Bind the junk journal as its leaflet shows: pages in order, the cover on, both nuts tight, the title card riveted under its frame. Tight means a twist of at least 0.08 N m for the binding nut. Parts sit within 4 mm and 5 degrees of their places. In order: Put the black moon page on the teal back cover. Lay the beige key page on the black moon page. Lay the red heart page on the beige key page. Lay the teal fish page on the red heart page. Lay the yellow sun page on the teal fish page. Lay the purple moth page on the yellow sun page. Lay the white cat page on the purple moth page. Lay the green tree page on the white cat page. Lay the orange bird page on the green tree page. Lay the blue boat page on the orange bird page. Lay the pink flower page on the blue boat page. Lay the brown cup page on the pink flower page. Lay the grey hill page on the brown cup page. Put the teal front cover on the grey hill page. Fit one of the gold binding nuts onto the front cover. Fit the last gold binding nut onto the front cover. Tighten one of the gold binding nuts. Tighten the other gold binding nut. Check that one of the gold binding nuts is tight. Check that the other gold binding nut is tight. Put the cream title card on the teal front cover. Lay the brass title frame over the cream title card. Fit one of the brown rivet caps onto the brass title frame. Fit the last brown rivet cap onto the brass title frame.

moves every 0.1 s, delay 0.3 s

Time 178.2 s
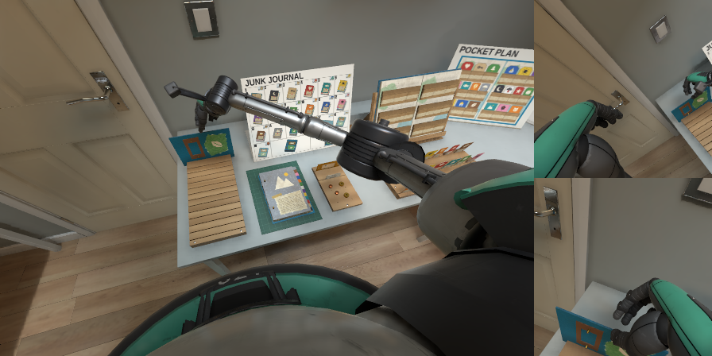C555 R448604373461592497477493597011t515534625i524560625m506560626r490540566l479539559e549565312 L410517312500600500524500403096t515512623i521394624m504394625r487393622l472396602e375520233 E486554

R498512500
R497515500
R497514500
R498512499
R498510499
R499508499
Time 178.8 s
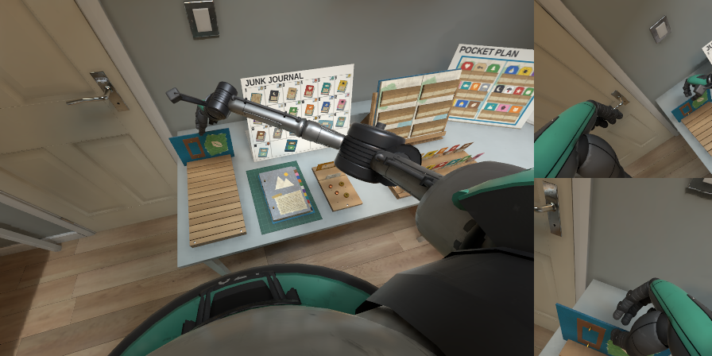C555 R447608373461592497477494597011t515534625i524560625m506560626r490540566l479539559e548567311 L410517312500600500524500403096t515512623i521394624m504394625r487393622l472396602e375520233 E486554

R500505499
hold
hold
Rt500504500i500498500m500497500
Rt500506500i500495500m500494500
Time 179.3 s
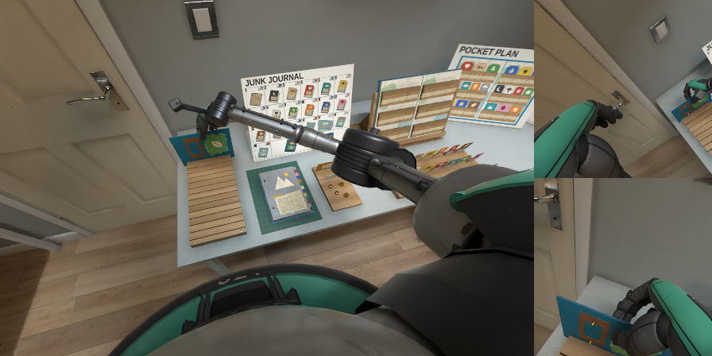C555 R446613373461592497477494597011t515534625i524560625m506560626r490540566l479539559e546568310 L410517312500600500524500403096t515512623i521394624m504394625r487393622l472396602e375520233 E486554

Rt500506500
Rt500506500i500495500m500494500
R500498500t500502499i500495500m500499499
R499492500t500507497i499498499m500497498
R500484500t502519493i498494497m499492496r500500498l500500498e503493505
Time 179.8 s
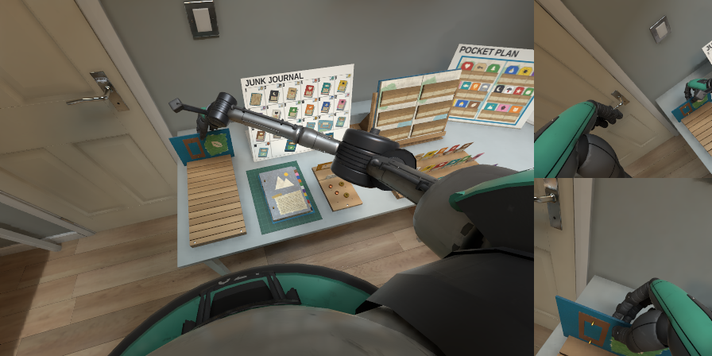C555 R446613373461592497478494597001t515539625i524555625m506555626r490540566l479539559e546568310 L410517312500600500524500403096t515512623i521394624m504394625r487393622l472396602e375520233 E486554

R503474499499501501500t503528488i497490495m499488494r500500497e507491507
R509470497497503502500t504529487i497487494m499486493r500500497l501500497e511492506
R518477493493506504500m499486492r500500497
R527488490490509505500i498486494r500500497l501501498
R532495489488511506500t503527487r500500497l500500498
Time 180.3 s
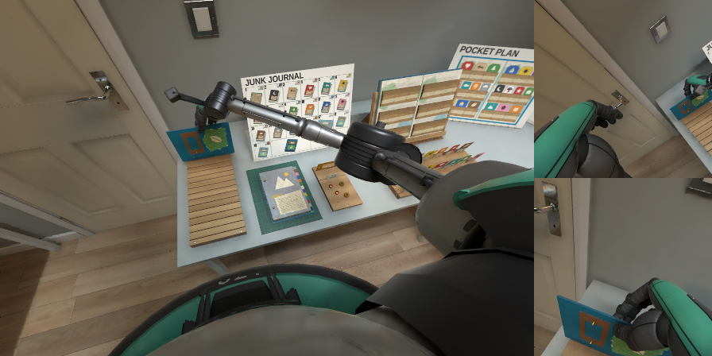C556 R448604372459591496480495598000t515542624i523554625m507554626r490540563l479539557e550565312 L410517312500600500524500403096t515512623i521394624m504394625r487393622l472396602e375519233 E486554

R531496489488511507500m496486492r500500497l500500498
R530498489488510507500
R530498488488510507500i497487494r500501497l500501498
R530498488488510506500
R530498488487511506500e528502491
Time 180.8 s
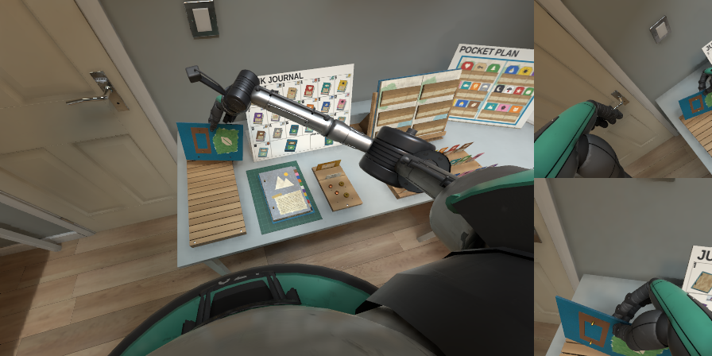C556 R462599366447584488498513599000t516542624i524554625m508554625r490540559l479540554e564569309 L410517312500600500524500403096t515512623i521394624m504394625r487393622l472396602e375520233 E486554

R531498489487511507500i496488495r500501499l500501499e529501490
R531499489488510507500e529501488
R530500489488510507500
R529501489488510507500i496487494r499501499
R529502488488510506500
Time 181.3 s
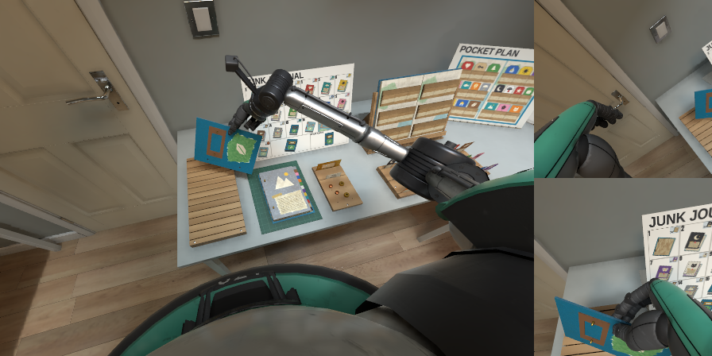C556 R477598360435574483513533594000t516542624i525554625m508554625r490541557l478541552e577570304 L410517312500600500524500403096t515512623i521394624m504394625r487393622l472396602e375519233 E486554

R529504488488510506500
R529506489488510507500
R528507490488510507500
R527508490489510506500
R526509490489510506500
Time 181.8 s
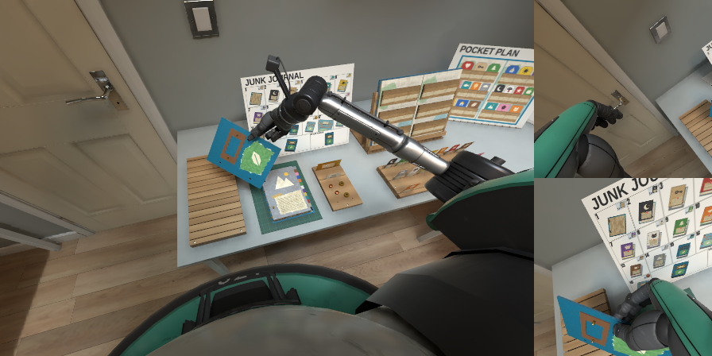C556 R494599354422560482525556579000t515542624i523554625m508554625r490542556l478542551e594570294 L410517312500600500524500403096t515512623i521394624m504394625r487393622l472396602e375519233 E486554

R525511490489510507500
R525513491489510507500
R524514491489510506500
R524515491489510506500
R523516491489509506500
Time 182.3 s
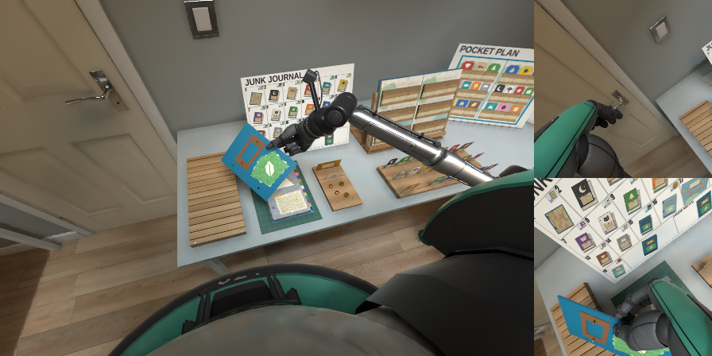C556 R506604349413548486531572562000t515542624i523554625m508554625r490542556l478542551e604568285 L410517312500600500524500403096t515512623i521394624m504394625r487393622l472396602e375519233 E486554

R522517492489509506500
R522519493489510507500
R522520493489510507500
R521520493489509506500e509488491
R521519492489509506500
